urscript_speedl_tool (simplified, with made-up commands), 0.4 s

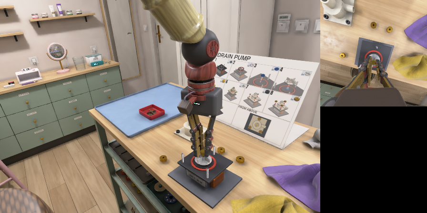R 82 360 473, 1 100 1, 83 0 -56, 12. Camera 466, -4 42 91, 99 11 0

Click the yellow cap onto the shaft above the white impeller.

speedl(in_tool([-0.001, 0.000, 0.021, 0.00, 0.00, 0.00]), a=5)
rq_move(254)
